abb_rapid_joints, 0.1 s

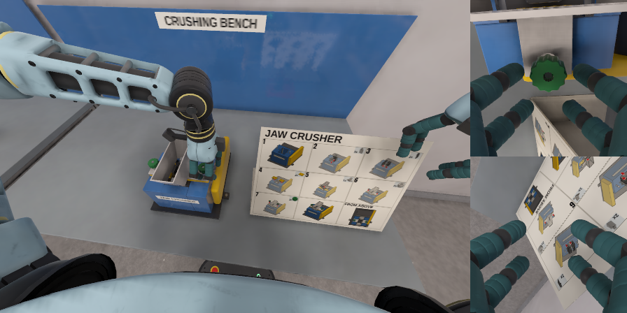R joints 144 81 -109 121 116 -115 15, 331 -333 314, 0 -1 -100, 87 49 0, 36, tips 19 -26 131, 19 26 131, -19 26 131, -19 -26 131. L joints -52 143 64 124 -65 73 70, 357 98 184, 0 0 -100, 99 -11 0, 40, tips 18 28 131, 19 -28 131, -19 -22 130, -19 21 130. Torso joints 636. Camera 127 6 548, 60 5 -80, 9 -100 0
T_ROB_R: MoveAbsJ [144.0,80.8,-108.6,121.0,116.0,-115.2,14.9], vmax, fine, tool0;
T_ROB_R: g_MoveTo 36.5;
T_ROB_R: Set_thumb [18.5,-26.2,130.8];
T_ROB_R: Set_index [18.6,26.4,131.1];
T_ROB_R: Set_middle [-18.6,26.2,131.1];
T_ROB_R: Set_ring [-18.6,-26.4,131.1];
T_ROB_L: MoveAbsJ [-51.6,143.4,64.1,124.0,-64.9,73.4,70.2], vmax, fine, tool0;
T_ROB_L: g_MoveTo 40.2;
T_ROB_L: Set_thumb [18.5,28.1,131.4];
T_ROB_L: Set_index [18.6,-28.3,131.3];
T_ROB_L: Set_middle [-18.6,-21.6,130.5];
T_ROB_L: Set_ring [-18.6,21.0,130.1];
Set_torso [636.0];

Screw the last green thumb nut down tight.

T_ROB_R: MoveAbsJ [143.9,80.9,-108.7,121.2,115.9,-115.0,14.9], vmax, fine, tool0;
T_ROB_R: g_MoveTo 36.8;
T_ROB_R: Set_thumb [18.5,-26.2,131.6];
T_ROB_R: Set_index [18.6,26.3,131.1];
T_ROB_R: Set_middle [-18.6,26.4,131.2];
T_ROB_R: Set_ring [-18.6,-25.8,131.2];
T_ROB_L: MoveAbsJ [-49.3,145.2,61.1,122.8,-63.6,71.2,92.1], vmax, fine, tool0;
T_ROB_L: g_MoveTo 42.0;
T_ROB_L: Set_thumb [18.5,29.4,131.5];
T_ROB_L: Set_index [18.6,-28.9,131.3];
T_ROB_L: Set_middle [-18.6,-26.7,130.8];
T_ROB_L: Set_ring [-18.6,26.3,130.2];
Set_torso [637.2];
